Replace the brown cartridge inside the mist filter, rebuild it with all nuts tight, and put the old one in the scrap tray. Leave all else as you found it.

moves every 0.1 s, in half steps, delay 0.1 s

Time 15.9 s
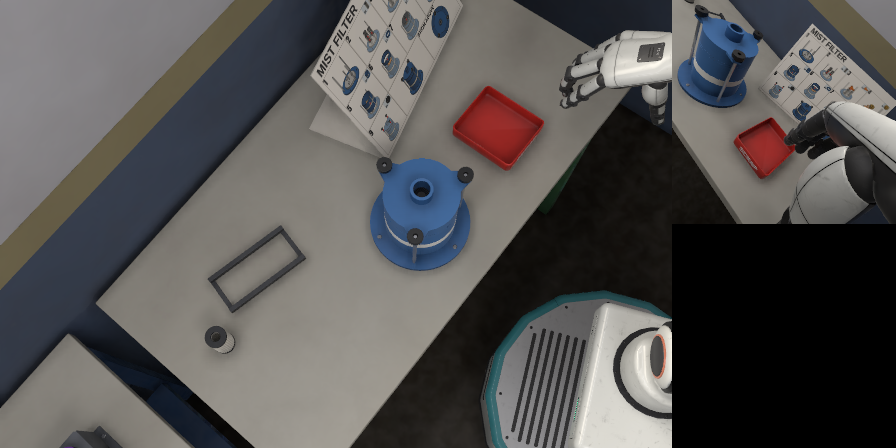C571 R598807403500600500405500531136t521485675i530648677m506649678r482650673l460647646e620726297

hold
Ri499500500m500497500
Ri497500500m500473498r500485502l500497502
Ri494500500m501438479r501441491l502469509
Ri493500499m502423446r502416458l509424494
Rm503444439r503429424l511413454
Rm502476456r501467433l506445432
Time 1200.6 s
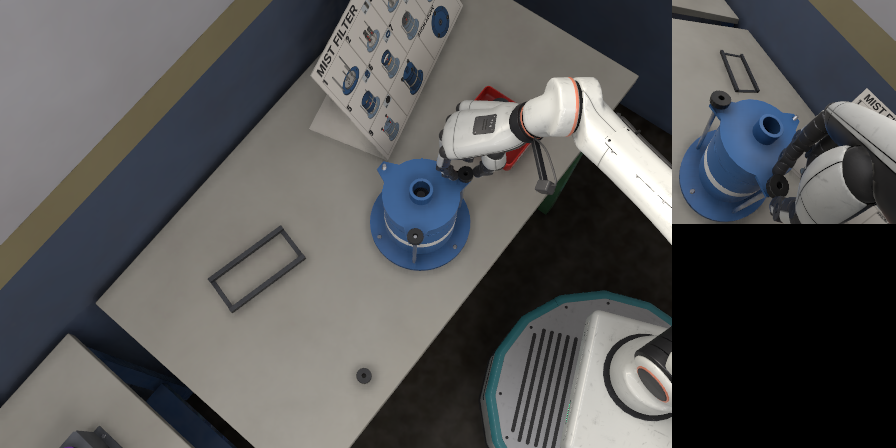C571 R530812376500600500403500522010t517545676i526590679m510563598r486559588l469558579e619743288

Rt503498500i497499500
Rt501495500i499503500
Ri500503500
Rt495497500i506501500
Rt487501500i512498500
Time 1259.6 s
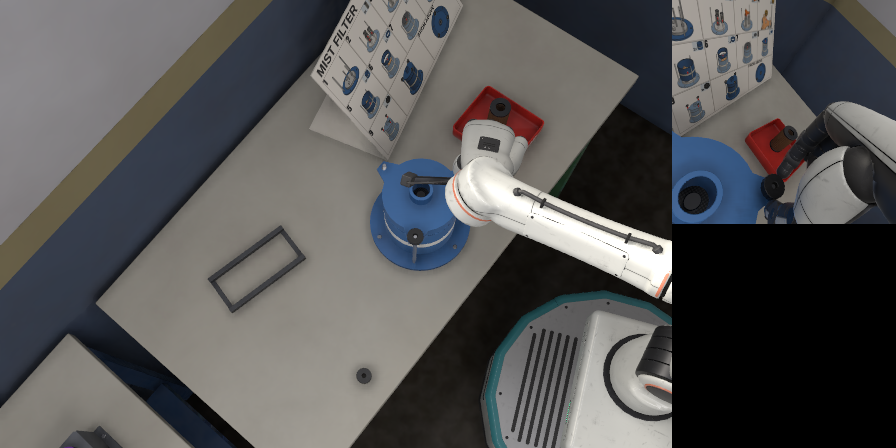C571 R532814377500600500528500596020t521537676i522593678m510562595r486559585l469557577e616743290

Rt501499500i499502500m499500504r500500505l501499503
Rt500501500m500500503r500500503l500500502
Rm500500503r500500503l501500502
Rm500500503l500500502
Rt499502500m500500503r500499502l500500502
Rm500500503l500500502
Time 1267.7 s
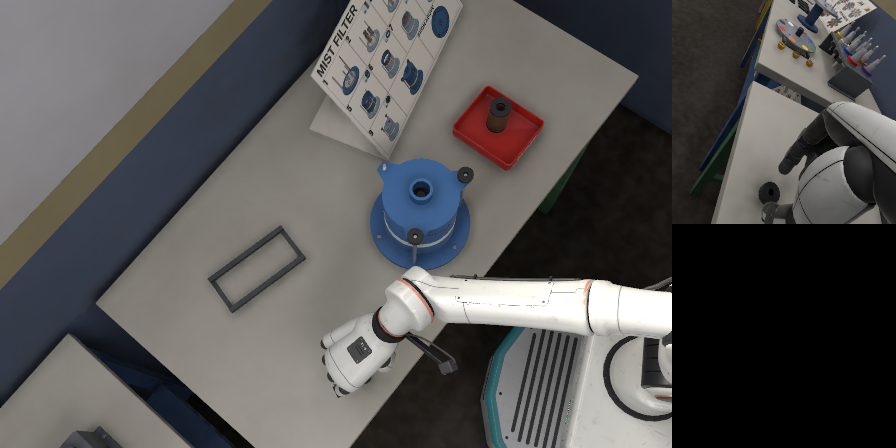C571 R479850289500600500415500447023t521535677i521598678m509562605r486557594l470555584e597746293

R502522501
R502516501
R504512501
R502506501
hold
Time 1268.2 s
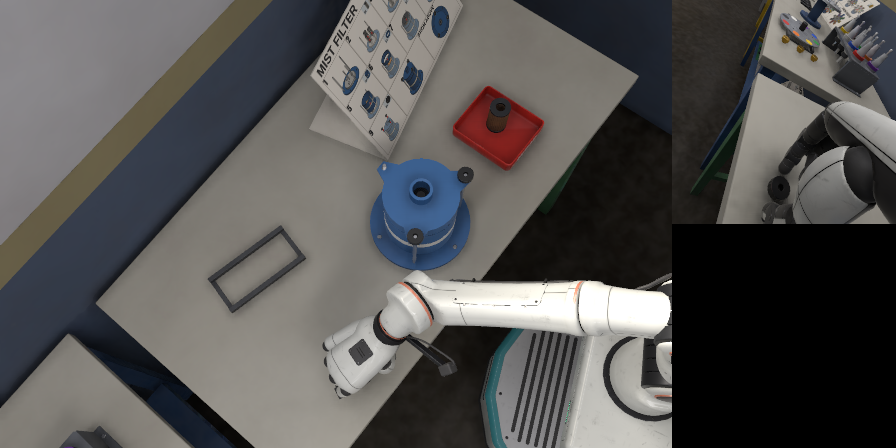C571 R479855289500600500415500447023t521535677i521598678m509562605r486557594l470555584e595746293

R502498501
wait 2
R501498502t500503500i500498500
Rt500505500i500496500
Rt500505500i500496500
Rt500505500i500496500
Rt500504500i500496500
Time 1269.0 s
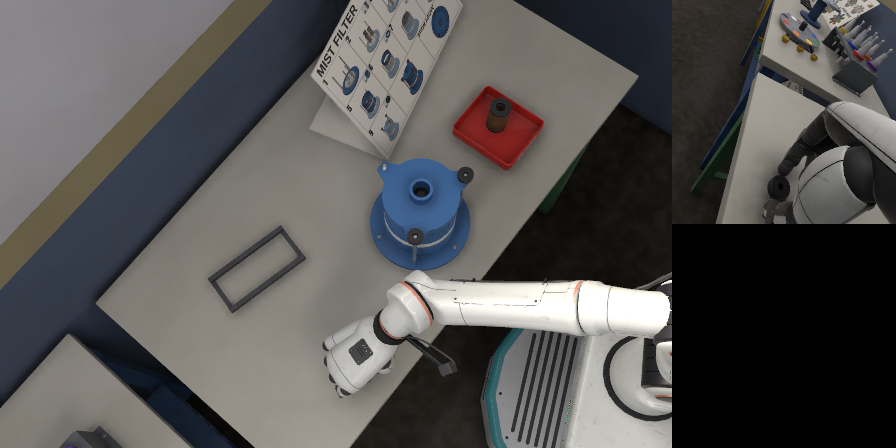C571 R479855289500600500415500447017t521540677i522595678m509562605r486557594l470555584e595746293

Rt500504500i500496500
Rt500504500i500495500
Rt500504500i500495500
R502498501t500503499i500497499
Rt501509497i501491497m500500497r500501497l500501497
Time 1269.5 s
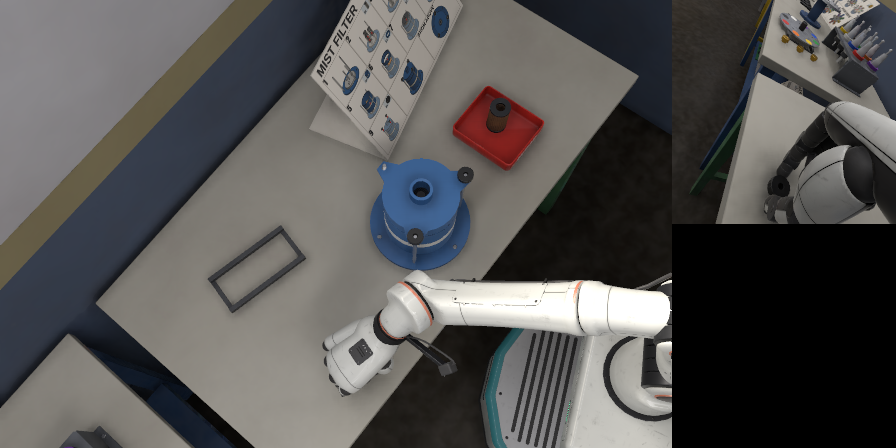C571 R479855289499600500415500447011t521544677i522591679m509562605r486557594l470555584e595746293

Rt501515495i502485495m500500495r500500496l501500496
Rt501517495i502484495r500500496l501501496
Rm500500495r500500496l501501496
Rm500500496r500500496l501501496
Rm500500496r500500496
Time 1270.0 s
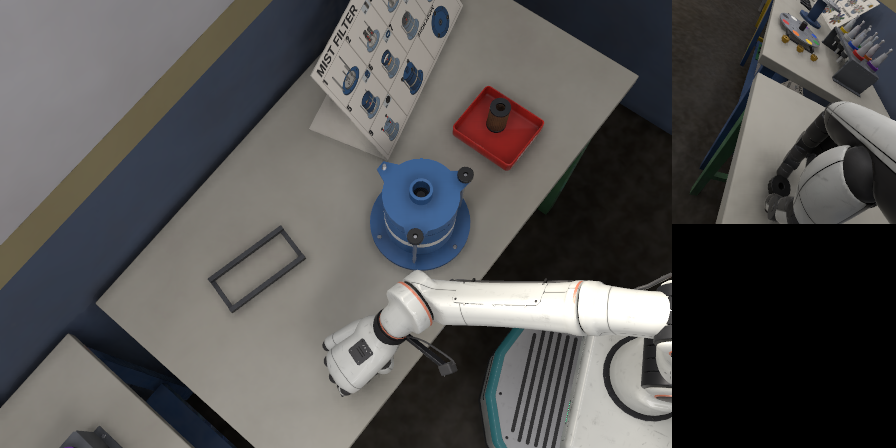C571 R479855289500600500415500447009t521545676i522589678m509562598r486557587l471557578e595746293

Rm500500496r500501496l500501497
R502492501m500500496r499501496l500500497
R502486501m500500496r499501496l500501497
R501476502m500500496r499501497l500501497
R502468501500502500500
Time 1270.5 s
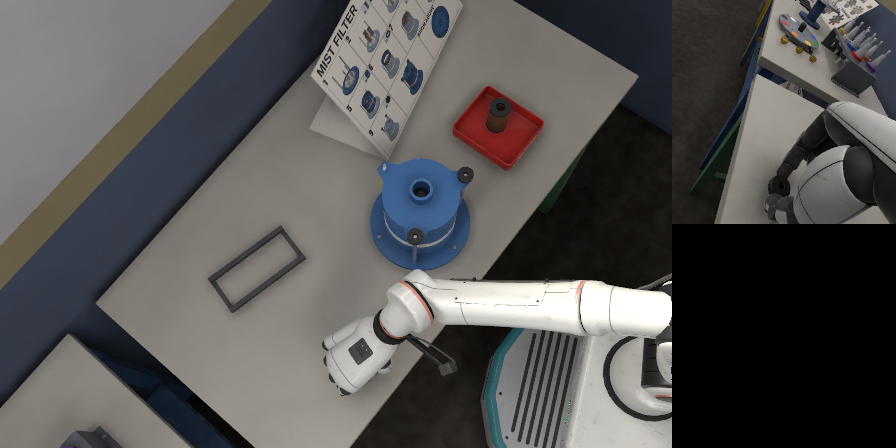C571 R479852289499600500415500447009t521545676i522589678m510562592r486558582l470558574e596746293

R502456499m500501497r500502498l499501499
R501444498500502500500
R502432499498504499500
R502426499499504498500m500501500r499502499
R502420501501504498500
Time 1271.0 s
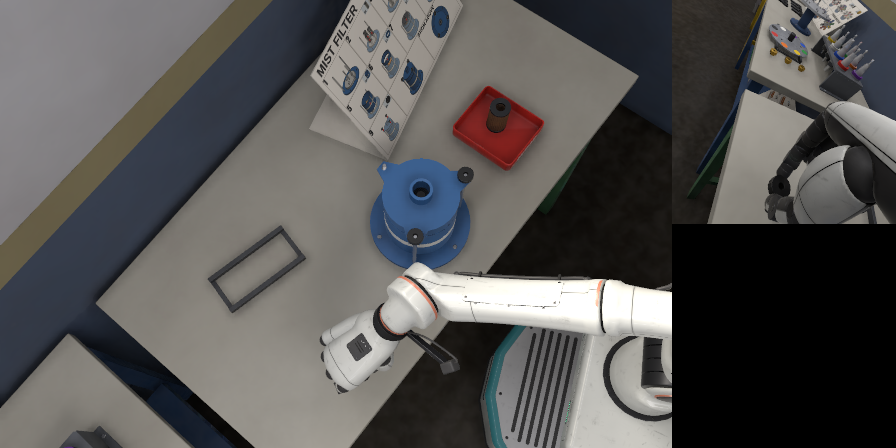C571 R479837289500600500414500450010t521545676i522589678m510563589r486560580l468559573e602745292

R502416501500504500500
R500416500500504500500
R499418502
R501420504501504498500
R503420511
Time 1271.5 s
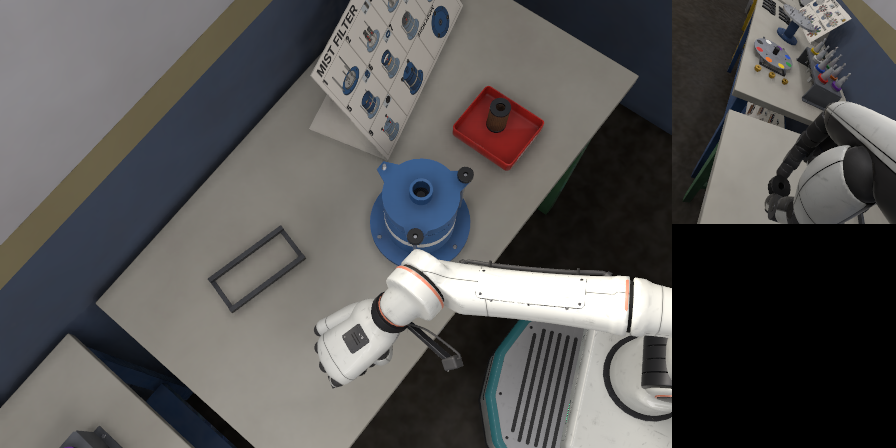C571 R479814289500600500412500453010t521545676i522589678m510564589r485561579l468559573e607744291

R505430531500504500500
R509446553500504500500
R512466572498504499500
R513484581499504498500
R513496583501504498500
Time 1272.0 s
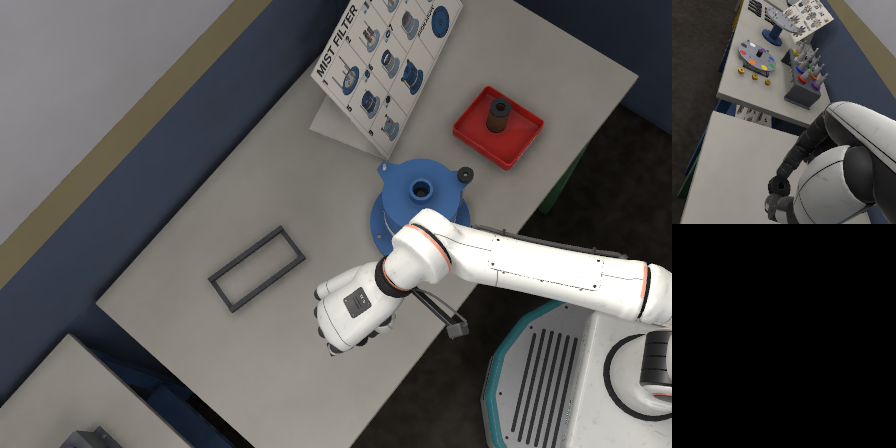C571 R481802304500600499410499457010t521545676i522589678m510564589r485561579l468559573e607744293

R513498583
R515498582502504499500
R516498580501506498500
R515498577
R514498579502504501500
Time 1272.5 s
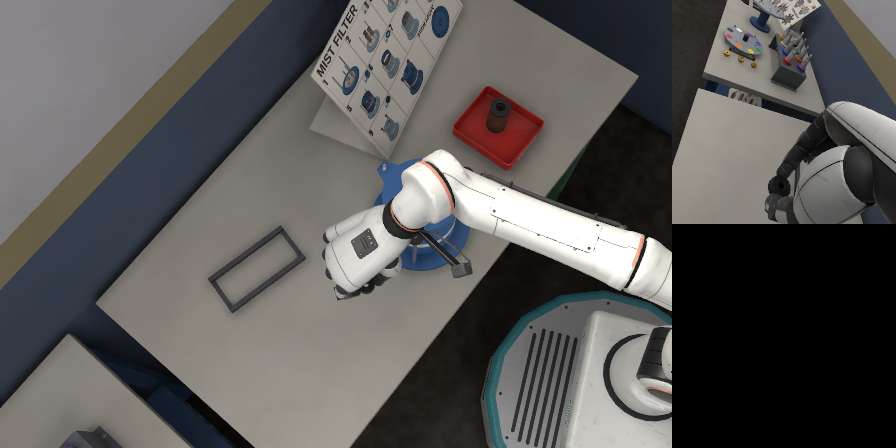C571 R484801326500600500408500460010t521545676i522589678m510564589r485561579l468559573e603745297

R516500578
R518500578501504498500
R515500582501506498500
R513498581
R513498583502504501500
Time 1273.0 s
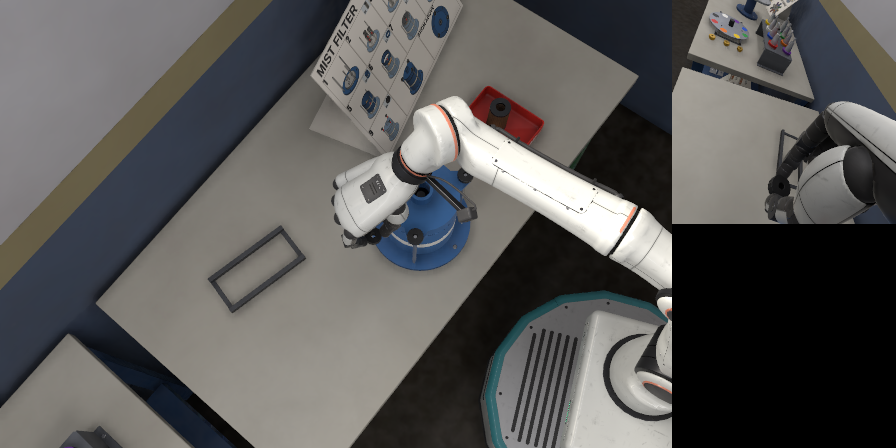C571 R488801349500600500407500463010t521545676i522589678m510564589r485561579l468559573e598747304

R511500583500504500500
R512500581501504498500
R512500581502504499500
R513500577502504501500
R514502573500504500500
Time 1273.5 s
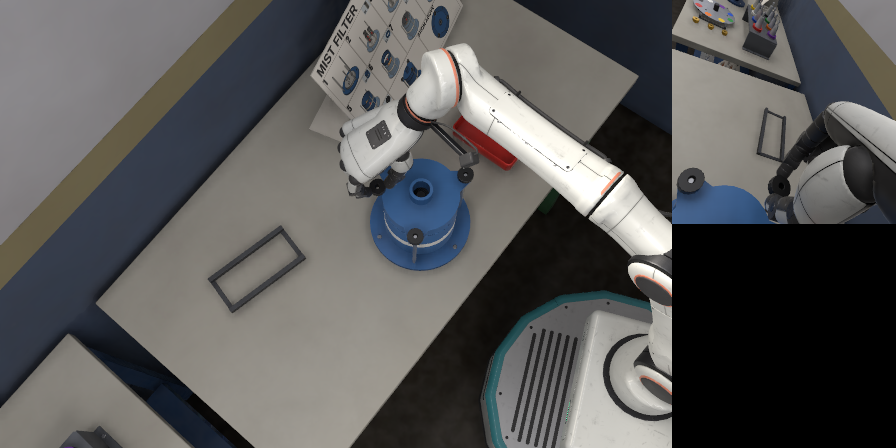C571 R490801371500600500406500467010t521545676i522589678m510564589r485561579l468559573e592752315

R515506563500504500500
R512512550502504499500
R507520527
R503528509502502501500
R502522501
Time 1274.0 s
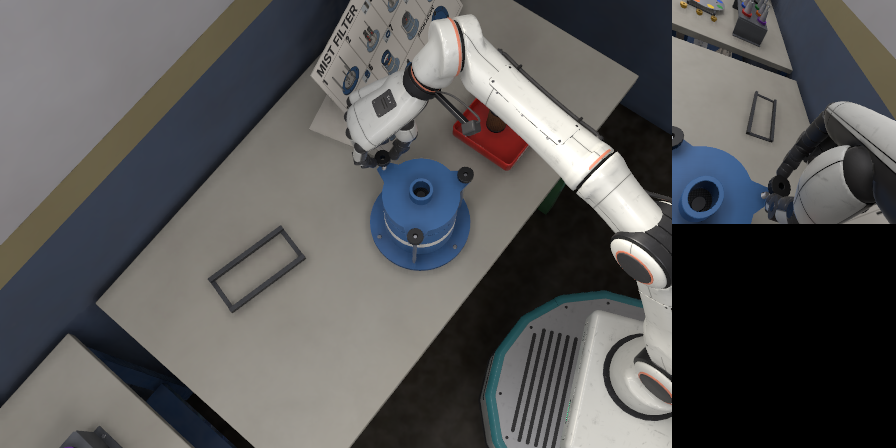C571 R492806383500600500405500469010t521545676i522589678m510564589r485561579l468559573e590755322

R502510499
hold
R501500496
hold
R502498499
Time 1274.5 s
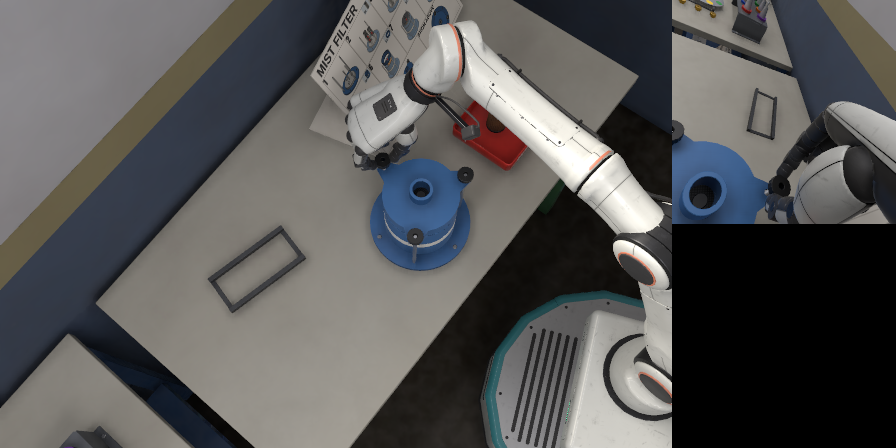C571 R492808383500600500405500470010t521545676i522589678m510564589r485561579l468559573e590754321

hold
hold
hold
R503498497
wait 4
R502498499
hold
R504498499
hold
R502498499
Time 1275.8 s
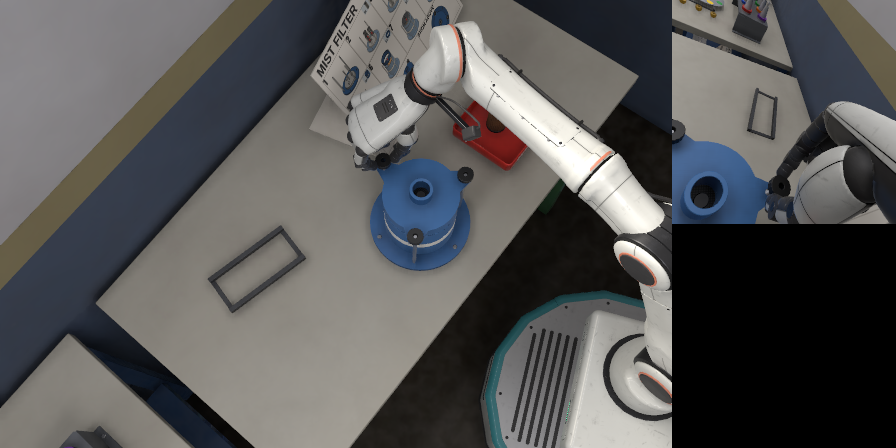C571 R493808382500600500405500470010t521545676i522589678m510564589r485561579l468559573e591754321

hold
hold
R503500497
hold
R503500497
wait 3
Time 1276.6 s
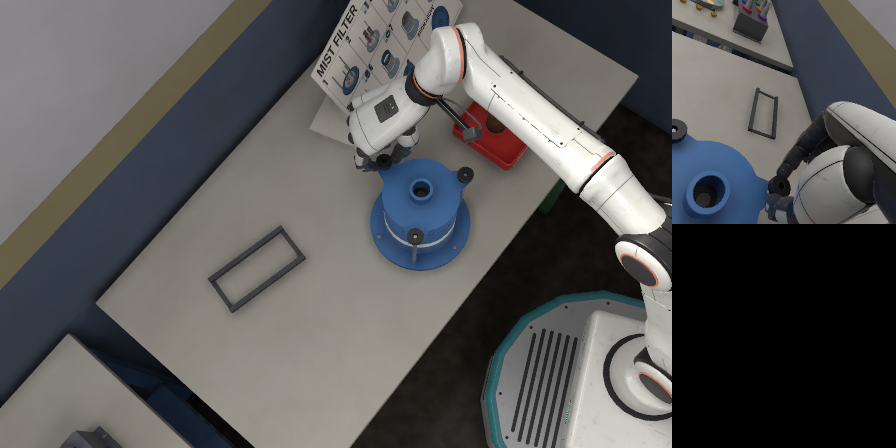C571 R493809382500600500405500470010t521545676i522589678m510564589r485561579l468559573e591754321

R503498497
R503500497
R503500497
R501502496
R501502496
R502502499
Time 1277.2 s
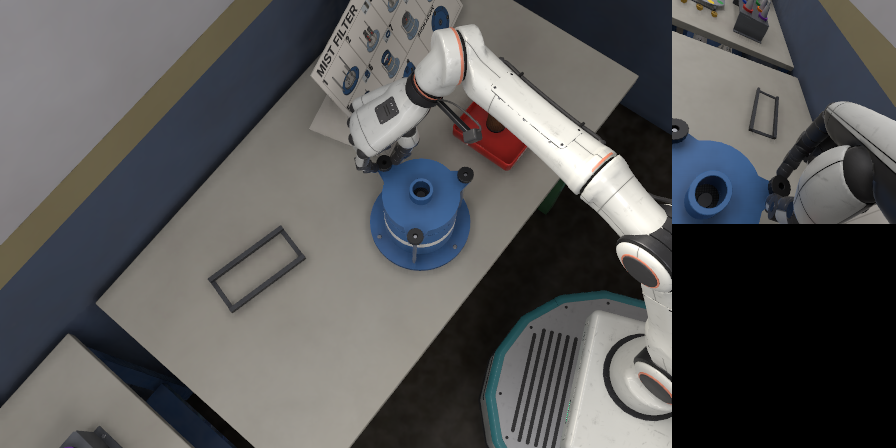C571 R493810382500600500405500470010t521545676i522589678m510564589r485561579l468559573e591754320

R502502501
R502504501
R502504499
R502502499
R501502498
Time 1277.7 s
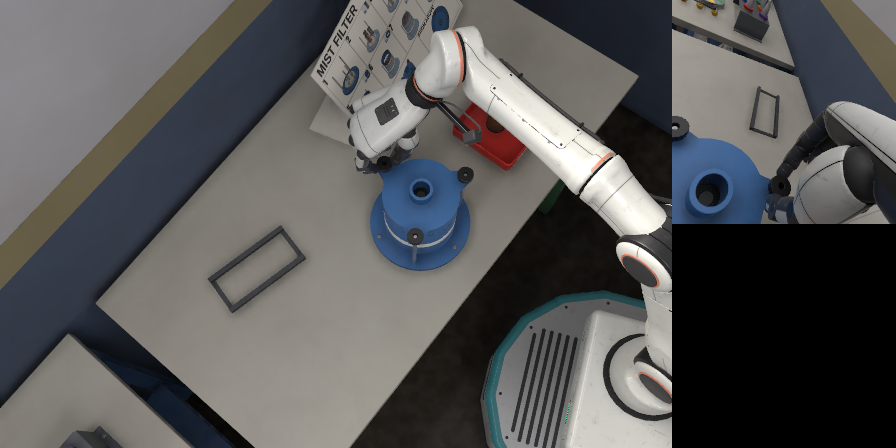C571 R493811382500600500405500470010t521545676i522589678m510564589r485561579l468559573e591754320

R501502498
R502502499
R503502497
R503502497
R503504497
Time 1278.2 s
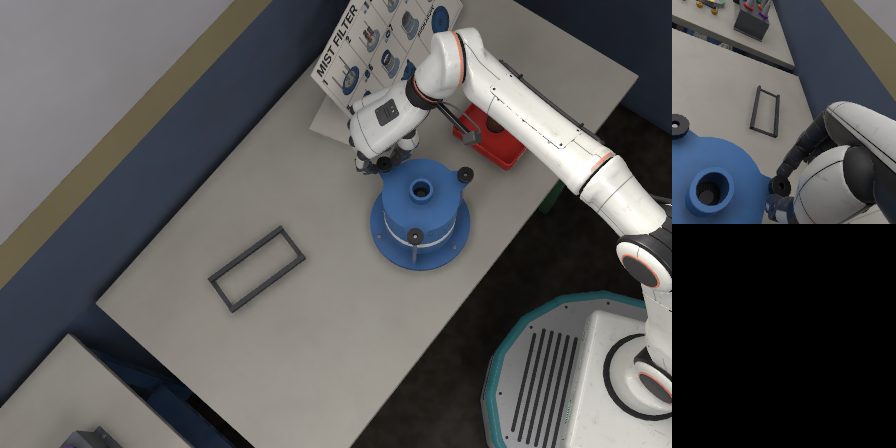C571 R493812382500600500405500470010t520545676i522589678m510564589r485561579l468559573e591754320

R502498499
Rt503516496
hold
R503498497
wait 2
R503498497500508500500
R503500497500518500500
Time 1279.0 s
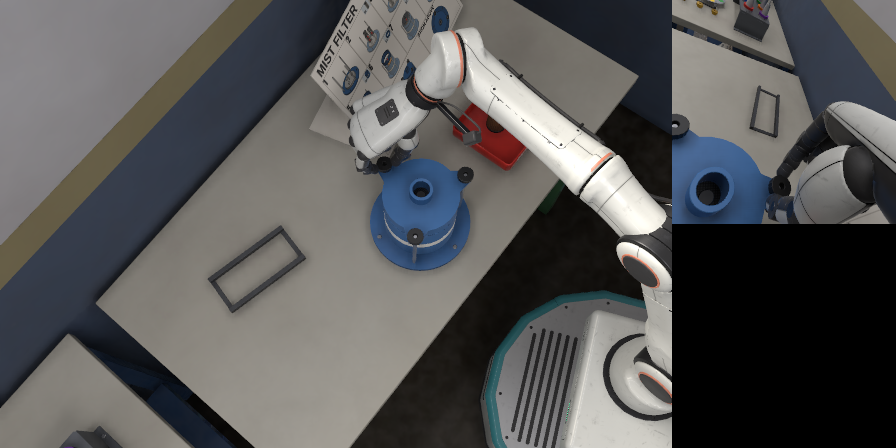C571 R493812382500600500404500472010t520546676i522590678m510564589r485561579l468559573e592753319

R503500497500524500500
R502500499500528500500
R502500499500528500500
R502500499502528501500
R502500499502528501500
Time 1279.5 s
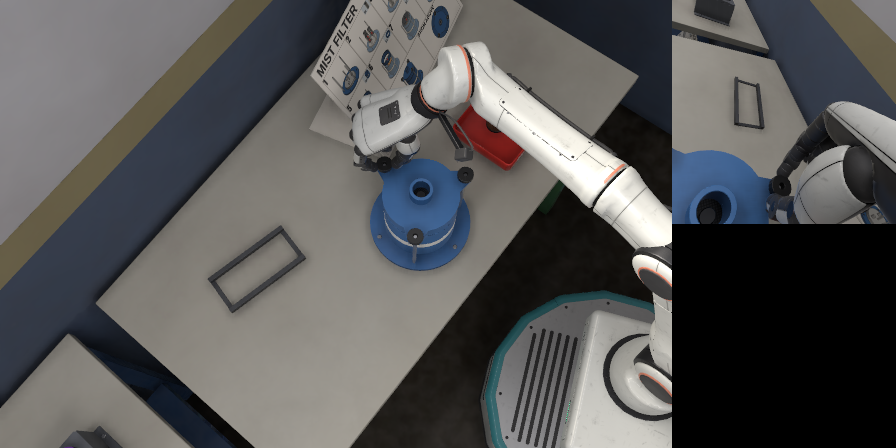C571 R493812382500600499400500497010t520546676i522590678m510564589r485561579l468559573e596750313

R502500499502528501500
R502500499502528499500
R502500499501528498500
R502500499500520500500
R502500499502510501500
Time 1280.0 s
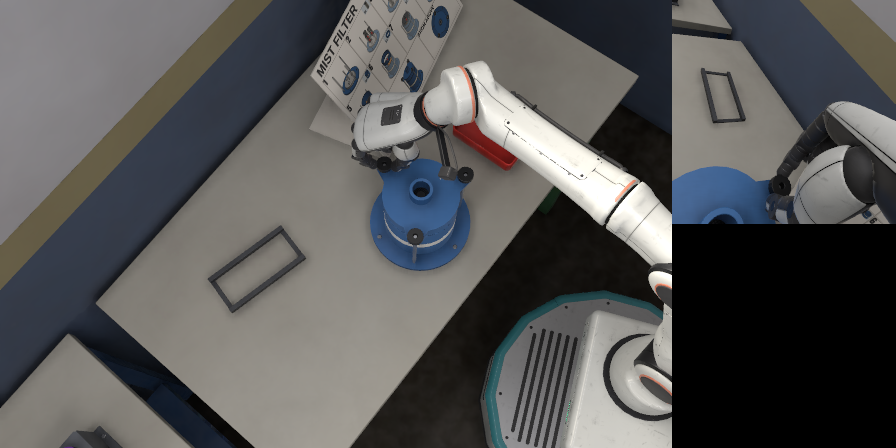C571 R493812382500600499402500521010t521546676i522590678m510564589r485561579l468559573e599748308

hold
hold
Rt501507498i501493498m500500501r500500501l500500501
Rt500499500i500501500m500500502r500499502l500499502
Rt499495500i500505500m500499504r500499503l501499503
Rt495496500i505503500m500499504r500499503l501499503
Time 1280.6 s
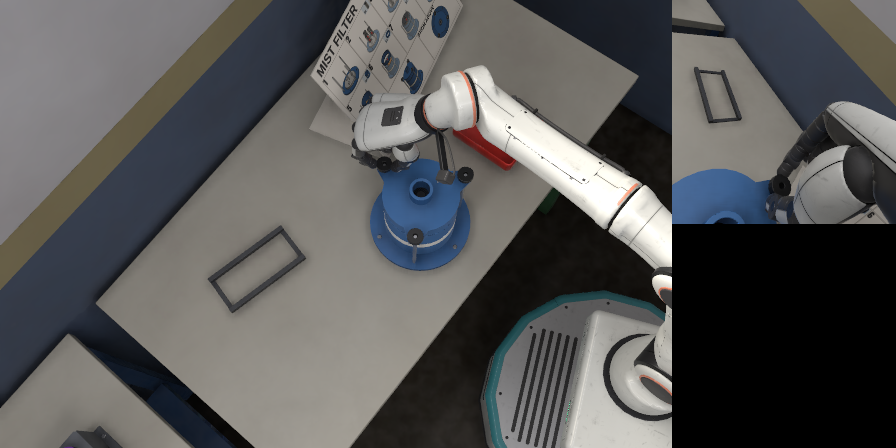C571 R493812382500600500402500522012t521545676i522592678m510564591r485560581l468558574e600747308

Rt488500500i511499500m500500504r500500503
Rt483506500i516494500m500500503l501500502
Rt484510500i514491500r500500502
Rt493510500i508492500m500500502l500500502
R502498499t502510500i500491499r500499502
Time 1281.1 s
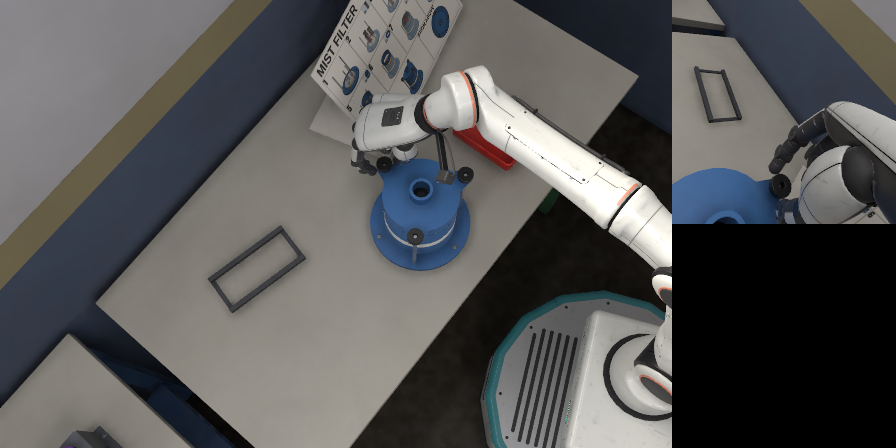C571 R493812382500600500402500522005t501549677i540587678m510563596r485560585l469558577e600747308

Rt507510499i495491498m500500502
Rt509506499i495493498l501500501
Rr500500501
Rt509504499i495495498
Rt510504499i494496498
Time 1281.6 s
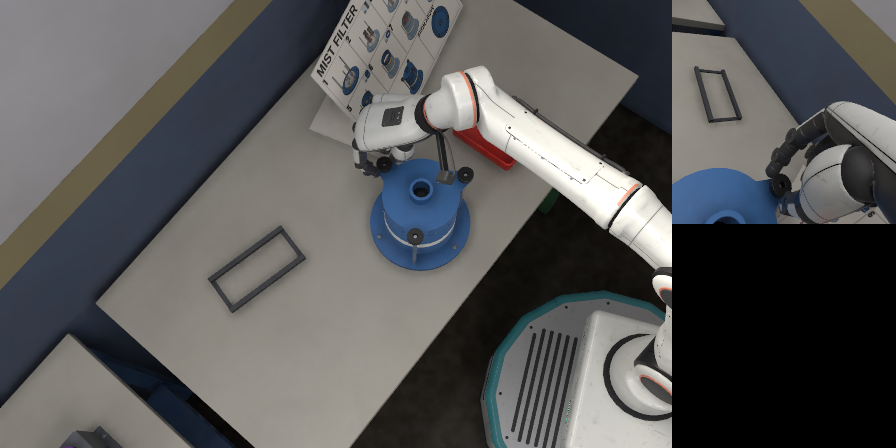C571 R493812382500600500402500522000t504553676i538583678m510563598r486559587l469558579e600747308

Rt512504499i493496498m500500501
Rt513505498i493495497
Rt513506498i493494497l500500501
Rt512508497i493493497
Rt510508498i494492498r500500501
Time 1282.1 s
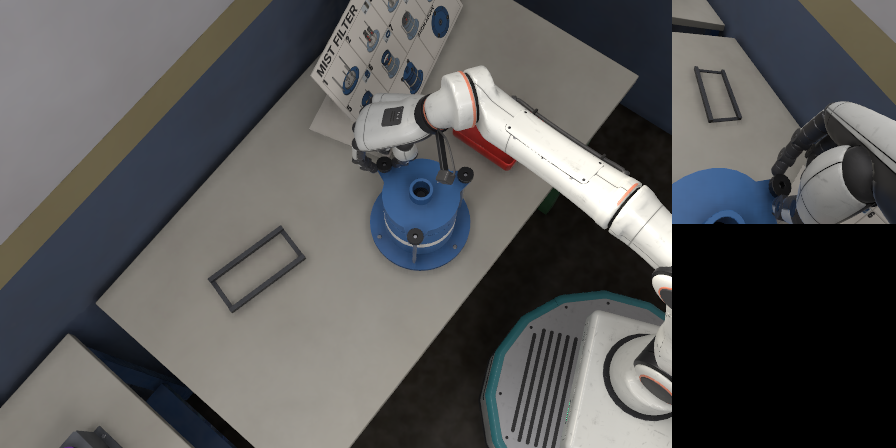C571 R493812382500600500402500522009t514546677i527590678m510563599r486559587l469558580e600747308

Rt505500500i495500500
Rt502498500i498502500
Rt501496499i500504499
Rt498497499i502502499
Rt492499500i509500500
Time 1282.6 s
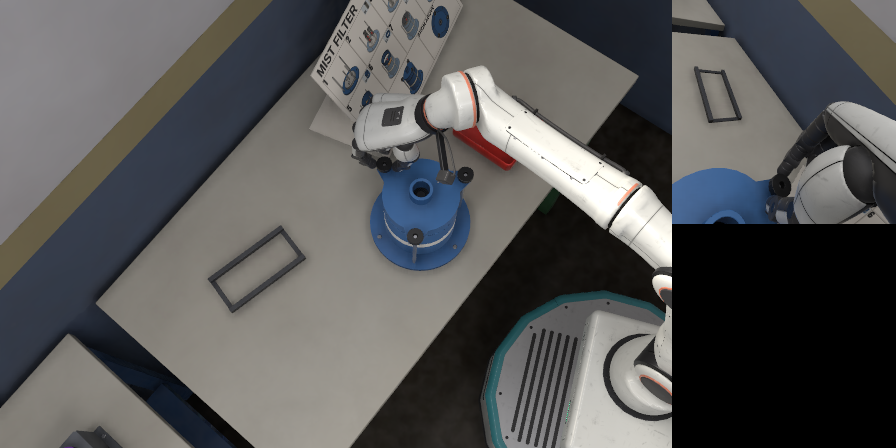C571 R493812382500600500402500522014t520543676i522594678m510563599r486559588l469558580e600747308

Rt485504500i515495500
Rt483509500i516492500
Rt489510500i510491500
Rt498509500i502492499
Rt505509499i496491498
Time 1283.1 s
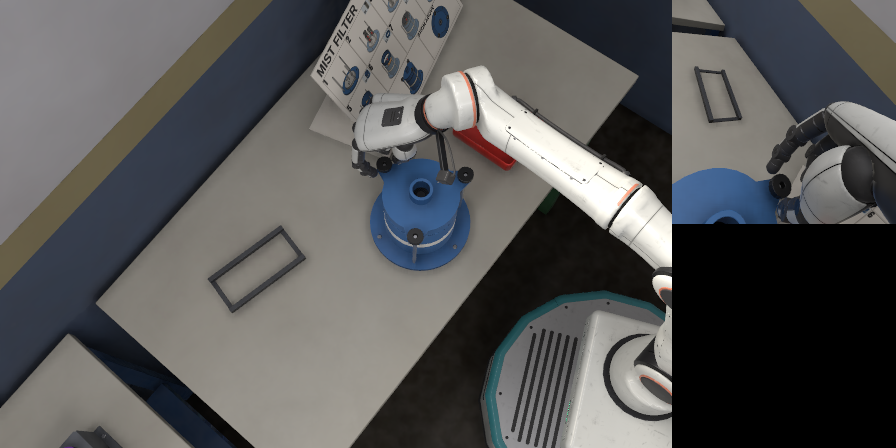C571 R493812382500600500402500522002t501551676i541586678m510563599r486559588l469558580e600747308

Rt508509499i495491498
Rt508506500i496494499
Rt508505500i496495499
Rt509504499i495496498
Rt511504499i494496498
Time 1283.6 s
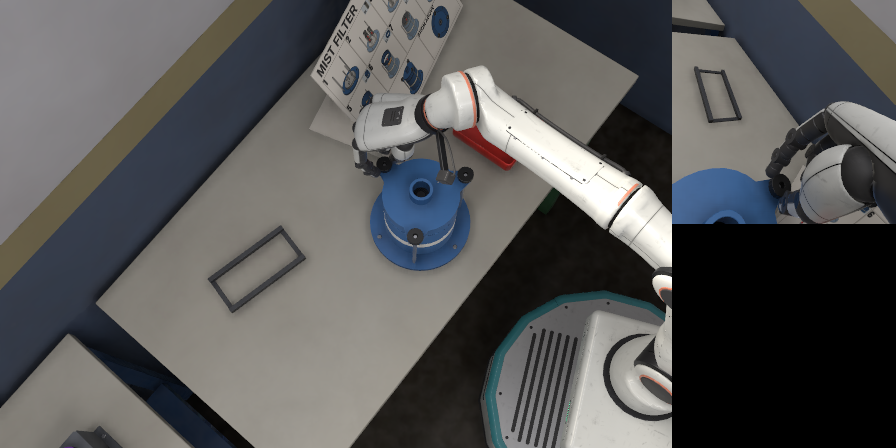C571 R493812382500600500402500522000t504553677i537583678m510563599r486559588l469558580e600747308

Rt512504498i492496497
Rt513505498i492495497
Rt513506498i492494497
Rt512508498i494492498
Ri496491498
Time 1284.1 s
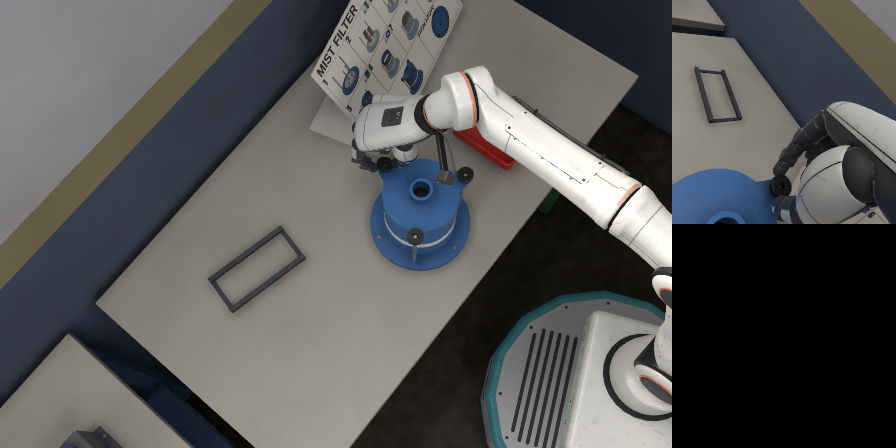C571 R493812382500600500402500522010t516546677i525590678m510563599r486559588l469558580e600747308

Rt503499499i497500499
Rt501496499i499503499
Rt500496499i501503499
Rt494498500i506501500
Rt487502500i513498500
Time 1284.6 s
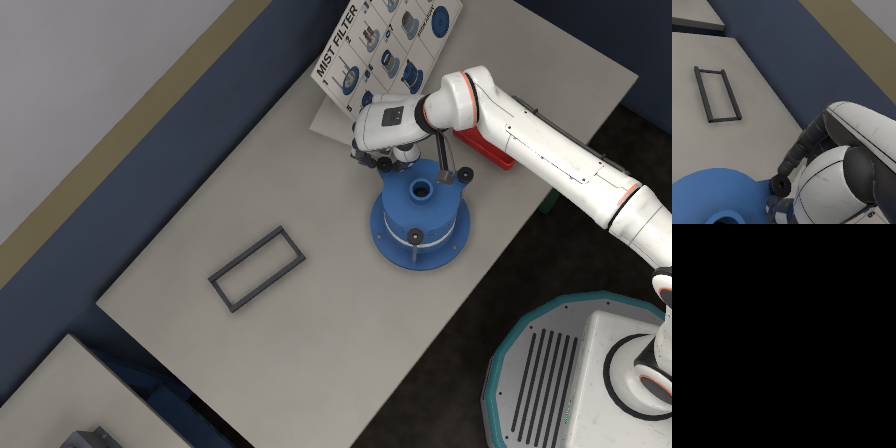C571 R493812382500600500402500522015t520542676i522594677m510563599r486559588l469558580e600747308

Rt482508500i516493500
Rt486510500i514491500
Rt494510500i505491500
Rt503509500i498491499
Rt508509499i495491498
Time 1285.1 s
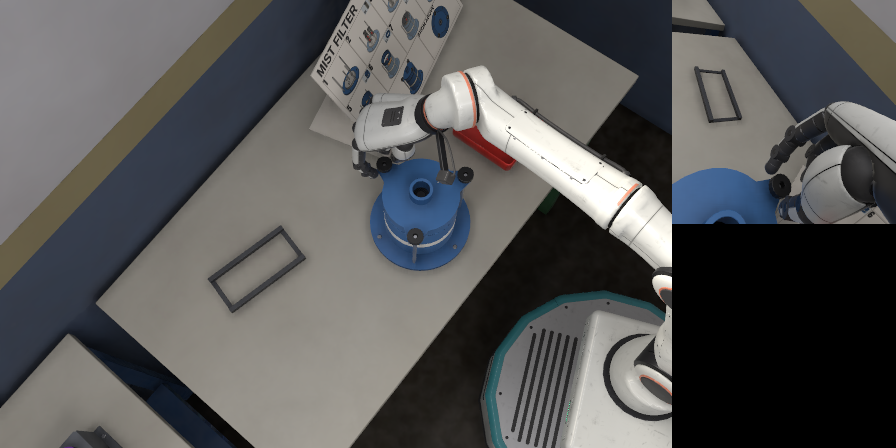C571 R493812382500600500402500522000t501552676i540584678m510563599r486559588l469558580e600747308

Rt509506500i496494499
Rt508505500i496495499
Rt509504499i495496498
Rt510504499i494496498
Rt512504498i493496497
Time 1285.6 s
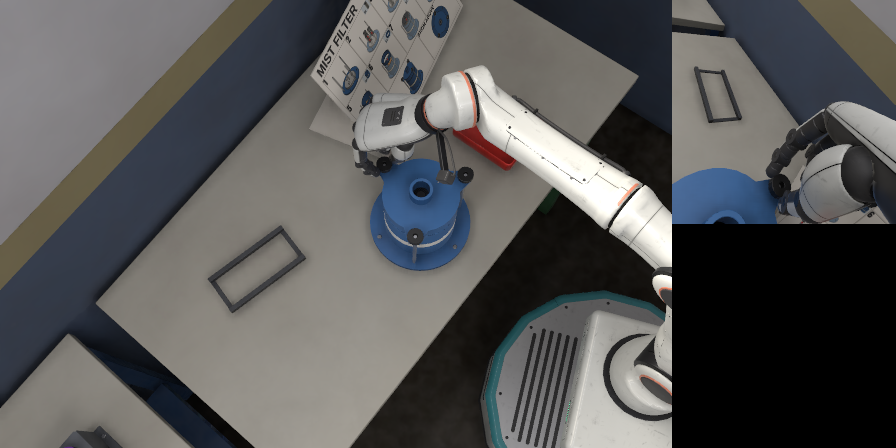C571 R493812382500600500402500522001t505552677i536584678m510563599r486559588l469558580e600747308

Rt512504498i492496497
Rt513505498i492494497
Rt512507498i493493498
Rt511508498i495492498
Rt506500500i497499500
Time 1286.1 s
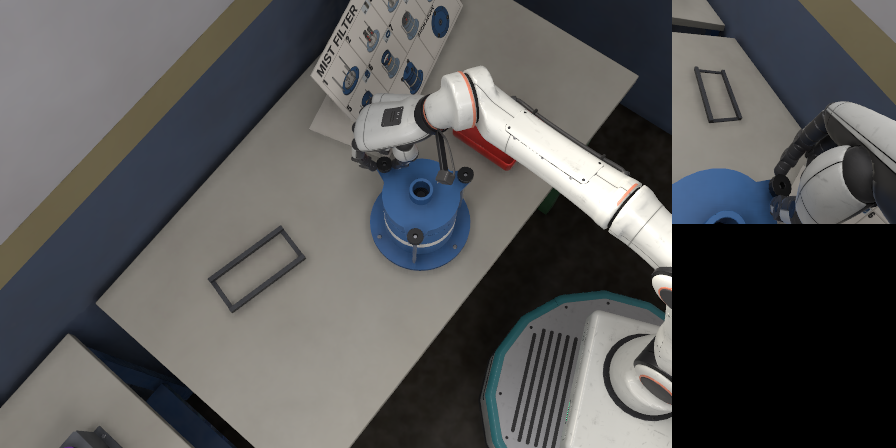C571 R493812382500600500402500522010t517545677i524591678m510563599r486559588l469558580e600747308

Rt502498499i499502499
Rt500496499i500503499
Rt497497499i504502499
Rt490500500i510499500
Rt484506500i515495500
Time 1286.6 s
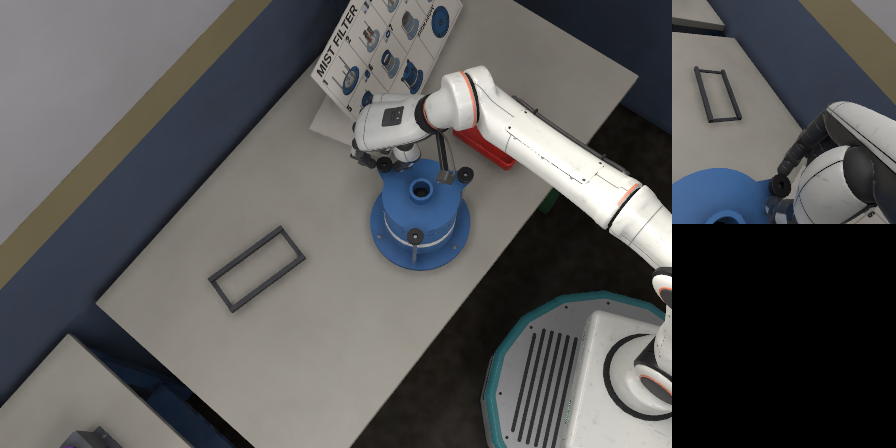C571 R493812382500600500402500522016t519542676i524594677m510563599r486559588l469558580e600747308

Rt483510500i515491500
Rt491510500i509491500
Rt500509500i501491500
Rt506509499i495491498
Rt507509499i494491498
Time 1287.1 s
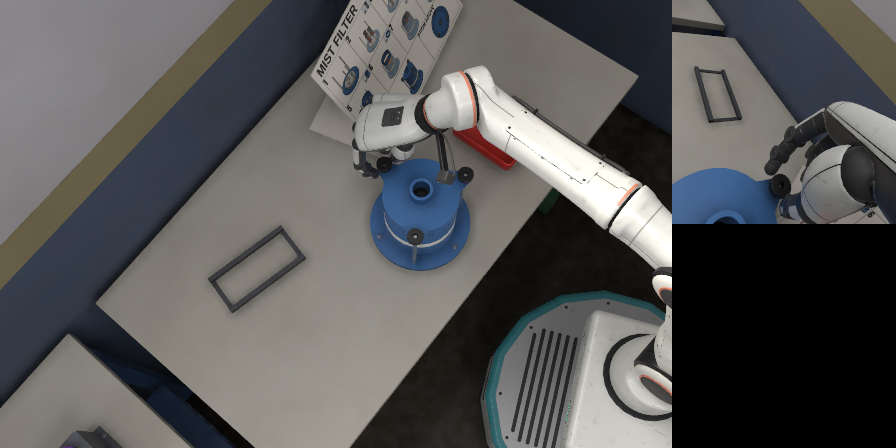C571 R493812382500600500402500522000t502553676i540582678m510563599r486559588l469558580e600747308

Rt508505500i496495499
Rt509504500i496496498
Rt510504499i495496498
Rt511504498i494496497
Rt512504498i493496497
